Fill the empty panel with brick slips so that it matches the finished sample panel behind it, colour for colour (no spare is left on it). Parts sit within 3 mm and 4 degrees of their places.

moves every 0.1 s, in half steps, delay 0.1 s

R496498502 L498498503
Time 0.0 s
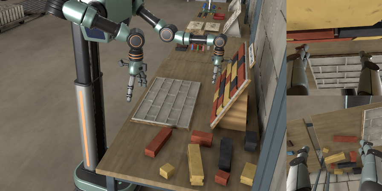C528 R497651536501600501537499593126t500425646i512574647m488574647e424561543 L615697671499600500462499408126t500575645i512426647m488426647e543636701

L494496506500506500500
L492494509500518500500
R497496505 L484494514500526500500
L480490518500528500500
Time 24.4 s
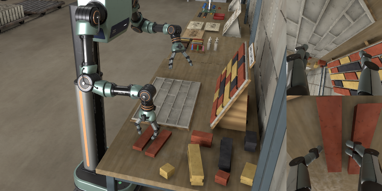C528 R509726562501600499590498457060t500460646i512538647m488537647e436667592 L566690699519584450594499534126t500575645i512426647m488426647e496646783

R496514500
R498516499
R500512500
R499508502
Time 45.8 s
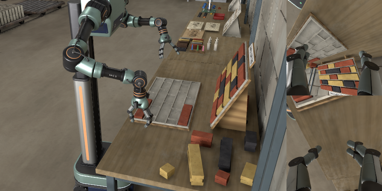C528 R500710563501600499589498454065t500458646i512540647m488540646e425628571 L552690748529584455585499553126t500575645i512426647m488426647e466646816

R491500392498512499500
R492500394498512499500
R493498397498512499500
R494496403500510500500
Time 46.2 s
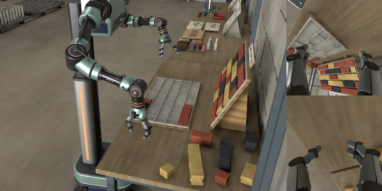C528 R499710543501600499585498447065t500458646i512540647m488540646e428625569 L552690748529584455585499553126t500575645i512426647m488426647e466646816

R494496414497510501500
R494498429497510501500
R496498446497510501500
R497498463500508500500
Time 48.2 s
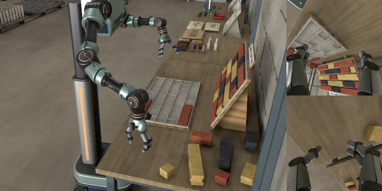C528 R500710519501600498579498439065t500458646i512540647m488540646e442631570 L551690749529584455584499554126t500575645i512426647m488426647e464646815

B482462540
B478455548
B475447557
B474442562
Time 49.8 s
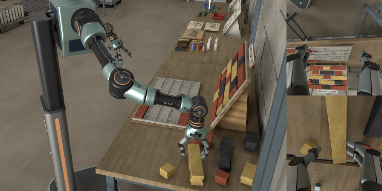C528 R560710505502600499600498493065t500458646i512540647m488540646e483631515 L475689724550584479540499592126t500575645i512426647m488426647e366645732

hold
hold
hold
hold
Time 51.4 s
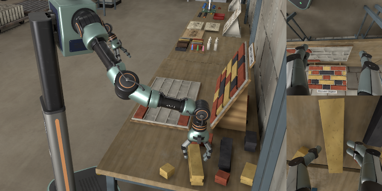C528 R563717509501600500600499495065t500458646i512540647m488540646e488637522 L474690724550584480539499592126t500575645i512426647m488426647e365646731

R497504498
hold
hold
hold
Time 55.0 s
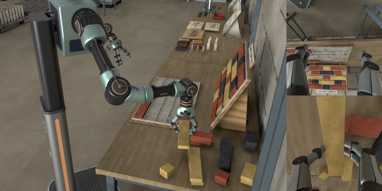C528 R552710548501600499599498488044t500470645i512530646m488531646e478643521 L474690724550584480539499592126t500575645i512426647m488426647e365646731

R471494613501506498500
R472494614501506498500
R470498611502506501500
R470498611502506501500
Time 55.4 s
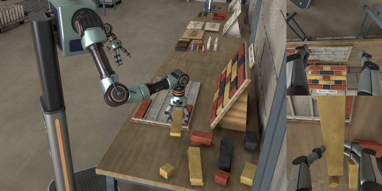C528 R547709572502600499599498484044t500470645i512530646m488531646e475655535 L474690724550584480539499592126t500575645i512426647m488426647e365646731

R469498612500506500500
R469496612500506500500
R470496611500506500500
R473496610500506500500
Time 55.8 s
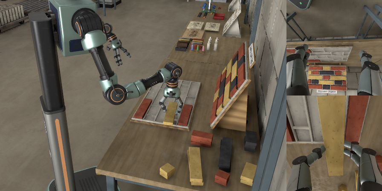C528 R540710596502600499598498479044t500470645i512530646m488531646e471666558 L474690724550584480539499592126t500575645i512426647m488426647e365646731

R473498610500506500500
R474506604500506500500
R478530574
R488550535500504500500
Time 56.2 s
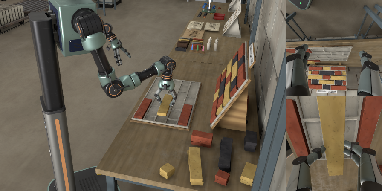C528 R535711618502600498597498475044t500470645i512530646m488531646e465668583 L474690725550584480539499592126t500575645i512426647m488426647e365646731

R493552507
R499536497
R500518496
hold
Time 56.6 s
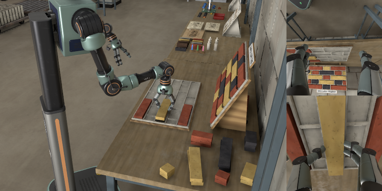C528 R535721620501600498597498474044t500470645i512530646m488531646e463668587 L474690724550584480539499592126t500575645i512426647m488426647e365645731

hold
hold
hold
hold
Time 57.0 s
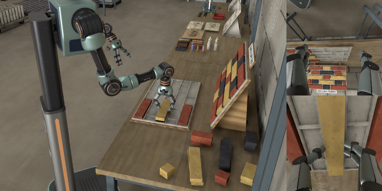C528 R534722621501600498597498474044t500470645i512530646m488531646e463668586 L474690725550584479539499592126t500575645i512426647m488426647e365645731

R499498495
hold
hold
hold
R498498499
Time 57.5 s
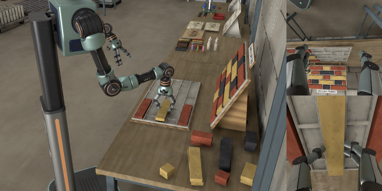C528 R535722620501600498597498474044t500470645i512530646m488531646e463668586 L474690725550584479539499592126t500575645i512426647m488426647e365645731

R498500499
R499502497
R499504497
R498504499
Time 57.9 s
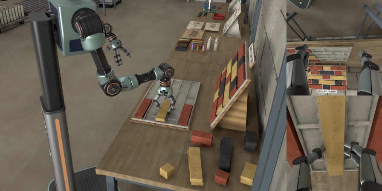C528 R535723620501600498597498474044t500470645i512530646m488531646e463668586 L474690725550584479539499592126t500575645i512426647m488426647e365645731

R498502499
R497504498
R497504498
R497504498
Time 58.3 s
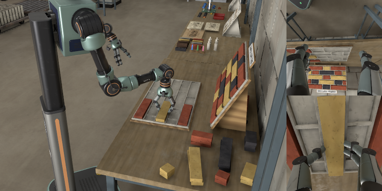C528 R535724620501600498597498474044t500470645i512530646m488531646e463668586 L474690725550584479539499592126t500575645i512426647m488426647e365645731

hold
hold
R499496497
hold
hold
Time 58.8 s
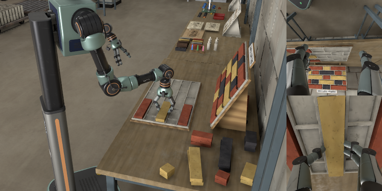C528 R534724620501600498596498474044t500470645i512530646m488531646e463668586 L474690725550584479539499592126t500575645i512426647m488426647e365646731

hold
R499498497t500517496i500485497m500485497
Rt500503500i500497500m500497500
Rt500499500i500501500m500501500
Rt500498500i500502500m500503500
Rt500497500i500503500m500504500
Rt500494500i500506500m500506500
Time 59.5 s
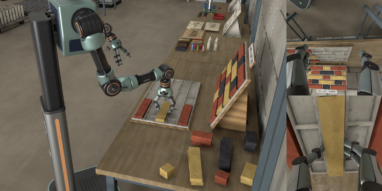C528 R535724620501600498596498474048t500467645i512532647m488532647e463668586 L474690725550584479539499592126t500575645i512426647m488426647e365645731

Rt500491500i500510500m500507500
Rt500493500i500508500m500506500
Ri500504500
hold
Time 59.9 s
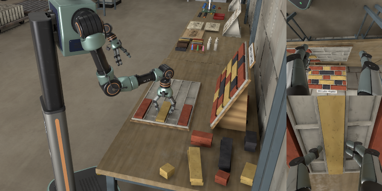C528 R535724620501600498597498474063t500459645i512540647m488539647e463668586 L474690725550584479539499592126t500575645i512426647m488426647e365646731

hold
hold
R497486498
R498472496
R499454490
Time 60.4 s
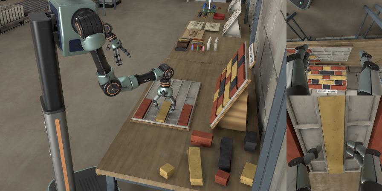C528 R534723620501600498596498474065t500458645i512541647m488541647e463668586 L474690725550584479539499592126t500575645i512426647m488426647e365646731

R503444476
R513454445
R521472412500496500500
R526488396
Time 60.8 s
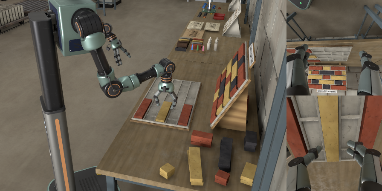C528 R536713613502600498597498474065t500458645i512541647m488541647e464668582 L474690725550584479539499592126t500575645i512426647m488426647e365646731

R526494392502494501500
R528500393502494501500
R526502392500494500500
R526500389500494500500
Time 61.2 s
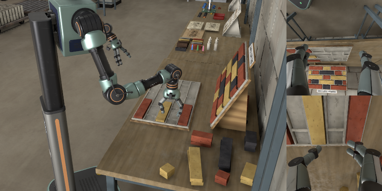C528 R542713591501600499598498478065t500458645i512541647m488541647e471666560 L474690724550584479539499592126t500575645i512426647m488426647e365645731

R522496391500494500500
R522496391500494500500
R522496394500494500500
R524498395500494500500
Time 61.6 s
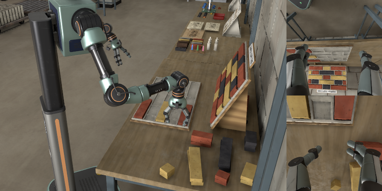C528 R547713568501600499598499483065t500458645i512541647m488541647e475657538 L474690724550584479539499592126t500575645i512426647m488426647e365645731

R525498394501494498500
R524498395501494498500
R526496389498492499500
R527496390498492499500
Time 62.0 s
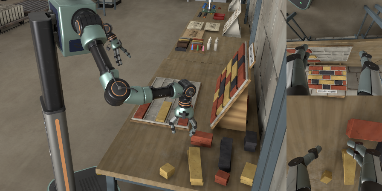C528 R553712546502600499599498487065t500458645i512541647m488541647e477646523 L474690724550584479539499592126t500575645i512426647m488426647e365646731

R528498388500494500500
R527500390500496500500
R526500396500494500500
R521500408498494499500
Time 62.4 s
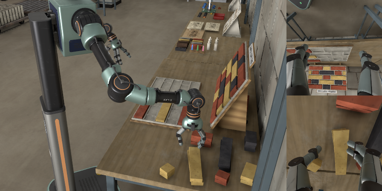C528 R559713523501600499600499492065t500458645i512541647m488541647e481637518 L474690724550584480539499592126t500575645i512426647m488426647e365646731

R515500425499496497500
R508506449498498499500
R505512473
R501510491
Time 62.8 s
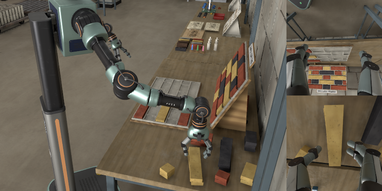C528 R562714509501600500600499494065t500458645i512541647m488541647e486635519 L474690724550584480539499592126t500575645i512426647m488426647e365646731

hold
hold
hold
hold
hold
